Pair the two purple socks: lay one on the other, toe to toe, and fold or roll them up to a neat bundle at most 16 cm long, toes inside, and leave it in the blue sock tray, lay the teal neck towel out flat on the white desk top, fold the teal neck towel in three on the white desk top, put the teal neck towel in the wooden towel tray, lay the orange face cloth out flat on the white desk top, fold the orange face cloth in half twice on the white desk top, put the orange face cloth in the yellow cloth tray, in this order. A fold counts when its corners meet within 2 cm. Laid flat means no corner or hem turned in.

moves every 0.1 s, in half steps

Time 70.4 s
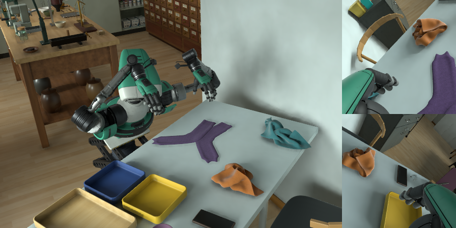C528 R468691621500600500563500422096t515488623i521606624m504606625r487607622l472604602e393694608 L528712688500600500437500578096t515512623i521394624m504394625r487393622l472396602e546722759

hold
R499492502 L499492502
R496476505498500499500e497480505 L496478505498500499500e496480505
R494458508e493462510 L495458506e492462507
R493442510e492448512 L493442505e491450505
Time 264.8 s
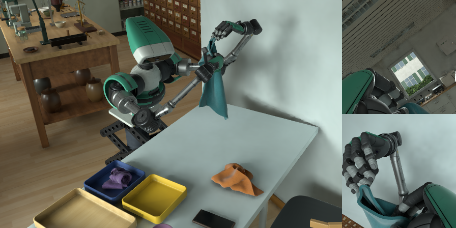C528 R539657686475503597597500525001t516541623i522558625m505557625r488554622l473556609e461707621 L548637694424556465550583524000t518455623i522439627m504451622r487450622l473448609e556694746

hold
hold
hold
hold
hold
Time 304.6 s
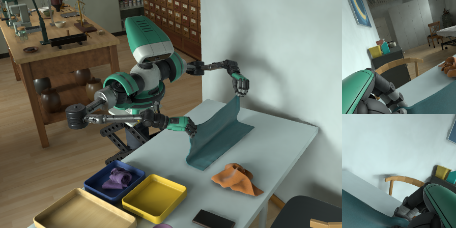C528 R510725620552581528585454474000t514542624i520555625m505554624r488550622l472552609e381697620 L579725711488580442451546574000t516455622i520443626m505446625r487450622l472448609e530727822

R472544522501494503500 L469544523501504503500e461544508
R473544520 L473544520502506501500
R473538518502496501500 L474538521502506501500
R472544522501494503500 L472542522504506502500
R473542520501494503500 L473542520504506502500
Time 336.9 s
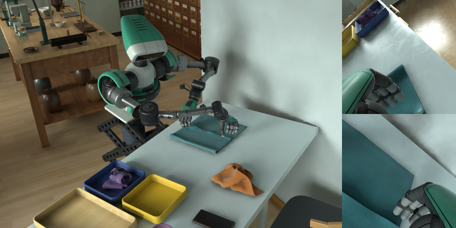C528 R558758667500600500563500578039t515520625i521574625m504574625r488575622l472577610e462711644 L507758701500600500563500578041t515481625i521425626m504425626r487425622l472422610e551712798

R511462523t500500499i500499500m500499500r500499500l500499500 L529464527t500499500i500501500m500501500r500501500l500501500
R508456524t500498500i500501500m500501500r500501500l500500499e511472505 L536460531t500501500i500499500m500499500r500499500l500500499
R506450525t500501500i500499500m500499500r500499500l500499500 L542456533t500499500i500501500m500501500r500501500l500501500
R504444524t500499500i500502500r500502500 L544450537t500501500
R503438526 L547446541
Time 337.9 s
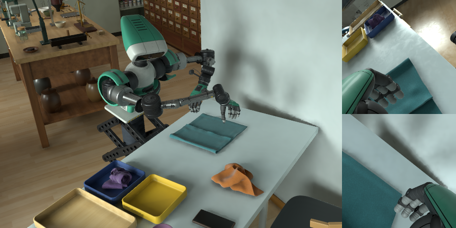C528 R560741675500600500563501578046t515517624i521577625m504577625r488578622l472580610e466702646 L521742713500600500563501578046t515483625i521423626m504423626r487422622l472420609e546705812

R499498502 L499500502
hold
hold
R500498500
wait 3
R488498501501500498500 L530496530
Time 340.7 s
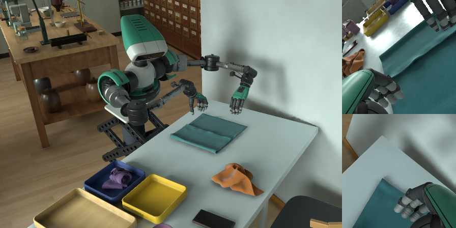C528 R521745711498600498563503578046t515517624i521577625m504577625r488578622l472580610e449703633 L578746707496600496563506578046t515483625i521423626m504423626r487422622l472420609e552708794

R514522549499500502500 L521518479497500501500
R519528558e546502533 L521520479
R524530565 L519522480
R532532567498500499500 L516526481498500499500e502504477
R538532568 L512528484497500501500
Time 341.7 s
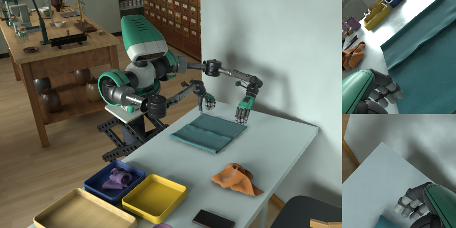C528 R535759738497600496563505578046t515517624i521577625m504577625r488578622l472580610e471707654 L584757700495600494563508577046t515483625i521423626m504423626r487422622l472420609e553712784

hold
R500498500500500500500
hold
hold
R499506497 L500510500
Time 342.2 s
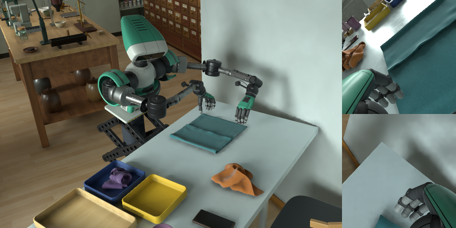C528 R535759738497600496563505578046t515517624i521577625m504577625r488578622l472580610e471708654 L584757700495600494563508577046t515483625i521423626m504423626r487422622l472420609e553712784

R501512498 L501518498499500502500
R502518496 L503524499
R502516496 L502522501
R502516496 L500524500498498499500
R501516498 L498522499
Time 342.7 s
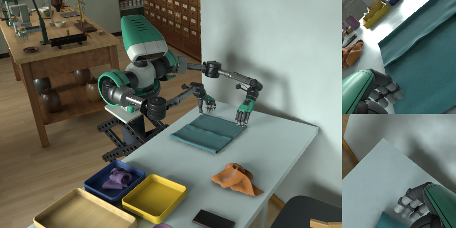C528 R535762737497600496563505578046t515517624i521577625m504577625r488578622l472580610e470709653 L584763700494600493563509578046t515483625i521423626m504423626r487422622l472420609e553714784

R501510498 L500516500
hold
hold
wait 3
R498500499
R499502497
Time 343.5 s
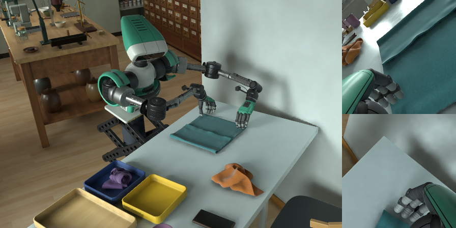C528 R535764737497600496563505578046t515517624i521577625m504577625r488578622l472580610e470710653 L584765699494600493562509578046t515483625i521423626m504423626r487422622l472420609e552715784

hold
R500500500
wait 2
R500500500
R499504502499500502500 L500502500
R499508502
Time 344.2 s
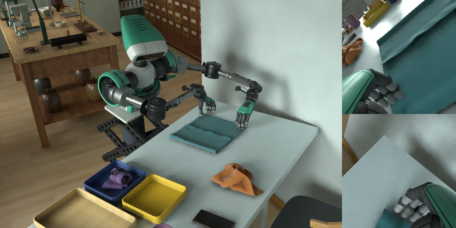C528 R535765737496600496563505578046t515517624i521577625m504577625r488578622l472580610e470710654 L584765699494600493562509578046t515483625i521423626m504423626r487422622l472420609e552715784

R496510503 L502504501502502501500
R496508503 L502504501
R497506501 L500506500
R500504500
R500506500 L500506500
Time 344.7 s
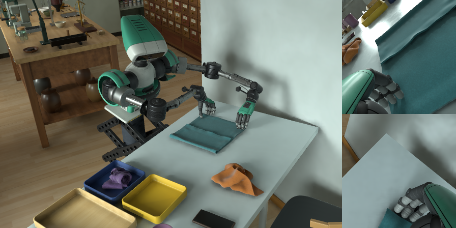C528 R535766737496600496563505578045t515517624i521577625m504577625r488578622l472580610e470711654 L584766700494600493563509577046t515483625i521423626m504423626r487422622l472420609e552715783

R500506500
R500508500m500501500
R498508499t500503500i500499500m500499500r500495500l500496500 L498506499t500497500i500503500m500501500r500505500l500505500
R497506496t501509499i500496500m500498500r500493500l500494500 Lt500492499i500505499m500502499r500507500l500507500
R495506496t501517497i500492499m500496499r500494500 L496506498t501485498i500508499m500504499
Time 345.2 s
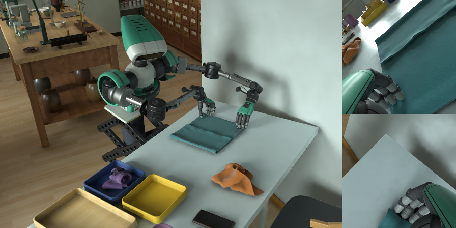C528 R535767737497600496563505578041t515520624i521577625m504575625r488573622l472575610e470712654 L584766699494600494563508577042t515482624i521426625m504424625r487427622l472426609e552716782

R496506494t502526494i500486498m500493499l501497500 L495506496t502475495i500512498m500507499r500504500
R495506493t502525493i500484497m500492498r500497500l501497500 Lt502478495i500511498m500507499r500503500l500503500
R495504493i499488498m500492499r500496500l500495500 L495502496t502480494i499512497m500508498r500504500l500505500
R495502496i500492498m500493499r500493500l500493500 L497502496t501490497i499509498m500507499r500506500l500506500
R495502496t500500501i500496500m500496500r500494500l500494500 L497502496t500499500i500505499r500506500l500506500
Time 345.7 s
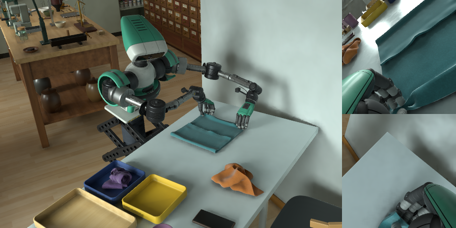C528 R534767736496600496563505578005t517544618i521562623m504565623r488566622l472568610e469712653 L583767698494600493563509577006t517457619i520438623m504434623r487434622l472432609e552716782

Rt500499502m500497501r500495500l500495500 L497504496t500502502i500504500r500505500l500505500
R495504496t499497503i500498501r500496500l500496500 L495504496t499503502i500502500m500502501r500504500
R495506496t500500501i500496500m500497500r500496500l500496500 L495504496t499500501i500503500m500502501r500503500l500503500
R495506493t500499501i500497500r500496500l500496500 L495506496m500502501r500503500l500503500
Rt500502500i500495499m500497500r500497500 L495506496t500493498i500506499m500503500
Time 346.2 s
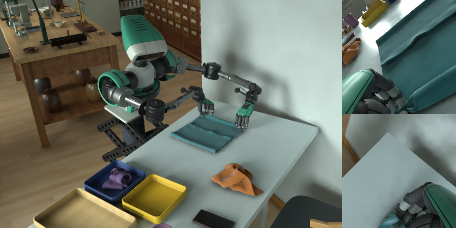C528 R533767735497600496563505578005t516542621i521562624m504562624r488560622l472562610e468712652 L582767697494600493563509577006t516460621i521440624m504438624r487440622l472438609e552716782

R495506493t500501500i500496499l500498500 L495506496501500498500m500503500r500502500l501502500
R495506493t500507498i499493498m500496499r500498500 L496506494t501487495i500509497m500504499r500502500l501502500
R495506493t501509497i499491498m500496499l500498500 L496504494m500504499r500503500l500502500
R496506494t502515494i499488496m500494498r500498500 L496506494t501484493i500511496m500504499
R496504494t502516493i500487496 L496506494t501483493m500504499l500501500
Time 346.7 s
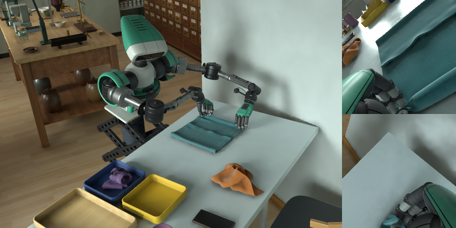C528 R532767734497600496563505578002t516543621i520561625m504560624r488558622l472559610e468712651 L582767696495600493563509577002t517458621i521442624m504442623r487443622l472440609e552716782

R497506492t502517492i500486495m501493497r500498500l500498500 Li499512496r500501500l500501500
R495506493 L495504496t501482492m501504499r500501500l500502500
R496504494t502517492 L495504496i499513496
Rr500498499 Lt501482492m501505499r500502500l500502500
R499506497 L499506497i499514495
R499506497i499485495m500493498 Lt501481491m500505498
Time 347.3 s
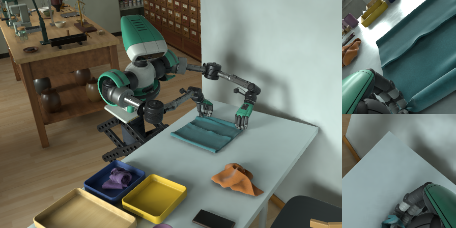C528 R532767733497600496563505578002t516543621i521561625m504560624r488556622l472558610e467712650 L581767696495600493563509577001t517458622i521442625m505443624r487445622l472443609e552716782

Rr500499500 Lt501480491i499514495m500505498r500501500l500501500
Rl500499500 Lr500501500
Rt502518492i499485495m500492497r500499500 Lm500505498
L499506497i499515495m500506498r500501500l500501500
hold
Rt502519491i499484494r500498500l501499500 Lt501479491
Li500515494r500501500l500501500
R499504497 L501504498t502478490m500506498
R498498495500502500500 L499498497i500516494r500502500l500502500
R498490495504502497500 L495490496504502497500
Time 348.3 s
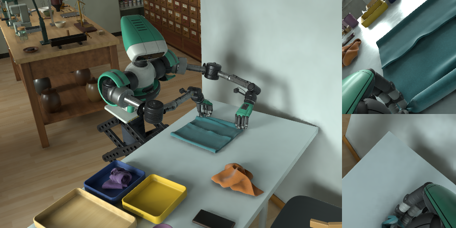C528 R531767733497600497563505577001t516543622i521560625m504558625r487554622l473556610e467712649 L581766695495600494563508577000t517458622i521442626m504444625r487448622l472446609e552716781

R496482494504502495500 L494482495504502495500m501507497
R495476496504502495500 L493476492504502495500t501477489
R495472493 L493472492504500497500i499517493
R493470492503502499500 L490470488504502497500
R490468488 L487468485504502497500t501478490
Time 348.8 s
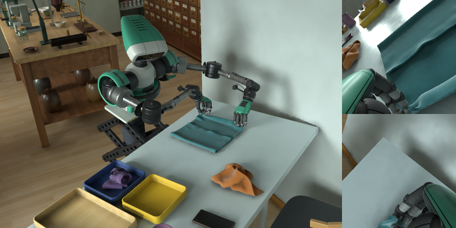C528 R530760731499600500564501577001t516543622i521560625m504559625r487553622l473556610e464711646 L579760693498600497564504577000t518457622i523443626m504444625r487449622l472447609e553714780

R487466485t502520491 L484464479504502497500
R483462481 L479462474504502497500m500507497
R478460476500502500500m501492497 L475458470t501479490r500501500l501501500
R475462470l500499500 L470460465503502499500m500508497
R474464467e472478471 L466464464t501479490
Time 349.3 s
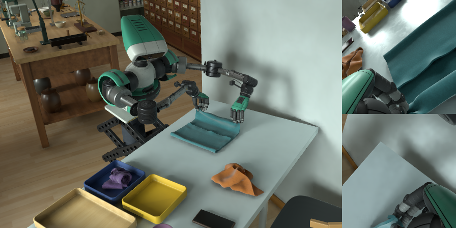C528 R526752726500600500565500576001t516543622i521560625m504559625r487553622l473556610e460707641 L574751687499600500565501576000t517451621i523447625m504445624r487449622l473447609e553710776

R476470466499502502500m500491496r500499500 L466472464t501484492e502484479
R476478466i499483494 L466478464500502500500r500501500l500501500
R474482467 L467478462
R470482465 L466482459t502485492
R468484465500502500500t503521490 L465484457
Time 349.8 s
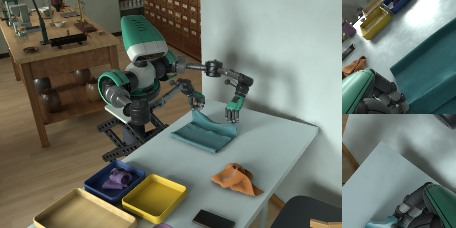C528 R519745717499600500566501575001t516543622i520560626m504558625r487553622l473555610e452704634 L565745677500600500566500575000t516450620i523447625m503447624r487451622l473449609e553708770

R468488465l500499500 L465488457500502500500
R478492476 L476492471
L490498488
hold
L501500503498500499500
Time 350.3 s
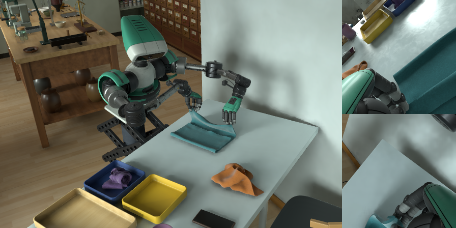C528 R515744713499600500567501575001t516543622i520560626m504558625r487552622l473554610e446704630 L561744672499600500567500574000t516450620i523447625m503447624r487451622l473449609e552707765

hold
hold
hold
hold
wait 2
R493500492 L492502489
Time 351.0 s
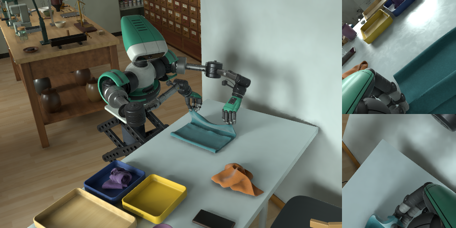C528 R515744713499600500567501575001t516543622i520560626m504558625r487552622l473554610e446703630 L561744672500600500567500574000t516450620i523447625m503447624r487451622l473449609e552707765

R485502484 L485502480
R481504480 L479504474
R481504480 L479506474
R483504481501500498500 L481508475
R484506483m501491496 L480508477e496496480
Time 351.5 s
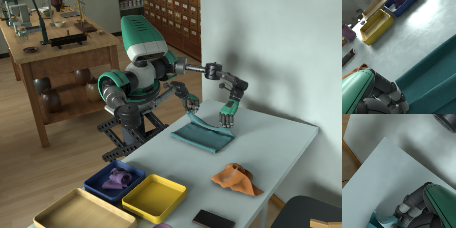C528 R511745708500600500567500575001t516543622i520560626m504558625r487552622l473554610e440705628 L557745666500600500567500574000t516450620i523447625m503447624r487451622l473449609e551708760

R483508481 L480508477
R483510481 L480506477
R485510481e476498490 L482508478
R486510482 L483510481
R487512485 L485514481
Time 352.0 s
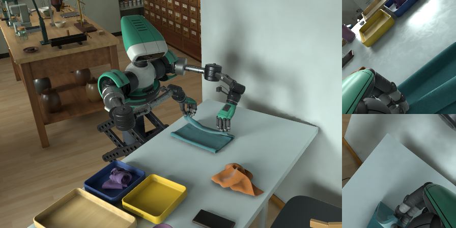C528 R507748703500600500567500574001t516543622i520560626m504558625r487552622l473554610e434705625 L552748660500600500567500574000t516450620i523447625m503447624r487451622l473449609e550708756

R487514485 L485514481
R487516485 L485516481
R487516485 L482516482
R486518487 L484518483
R486520487 L484518483
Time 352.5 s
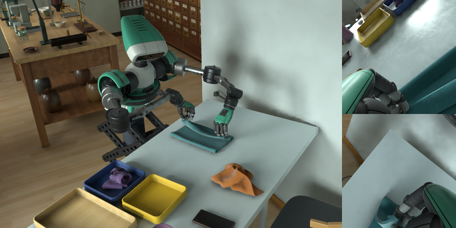C528 R505752700500600500567500575001t516543622i520560626m504558625r487552622l473554610e428707624 L549752656500600500567500574000t516450620i523447625m503447624r487451622l473449609e548710753

R486522487 L484518483
R488520488 L485518484
R493512492 L492512489
hold
L500500500
hold
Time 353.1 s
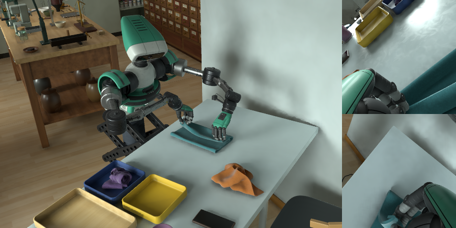C528 R502755697500600500567500575001t516543622i520560626m504558625r487552622l473554610e424709623 L546755653500600500567500574000t516450620i523447625m503447624r487451622l473449609e547712750

hold
R495502497 L495500496
R490504493 L492502489
R486504489 L489504486
R486504487 L487506485
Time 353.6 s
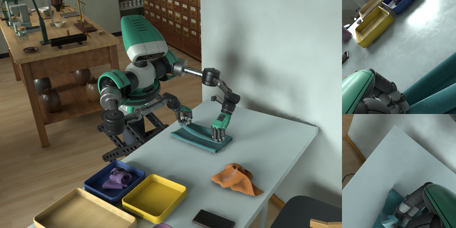C528 R500756696500600500567500575001t516543622i520560626m504558625r487552622l473554610e422709623 L544756651500600500567500574000t516450620i523447625m503447624r487451622l473449609e546712748

R488504488 L489506486
R490506488 L489504486
R487504489 L491502487
R487504489 L489502486
R487504489 L491504487501500498500
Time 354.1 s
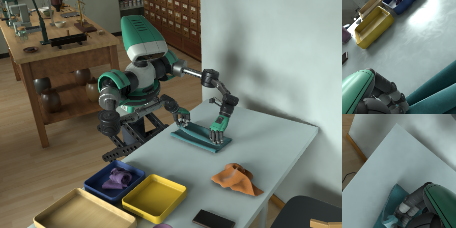C528 R498757693500600500567500575001t516543622i520560626m504558625r487552622l473554610e417709622 L542757647500600500567500574000t516450620i523447625m503447624r487451622l473449609e544712745

R489504490 L489504486e492492485
R492502494
L497498496
hold
hold
hold
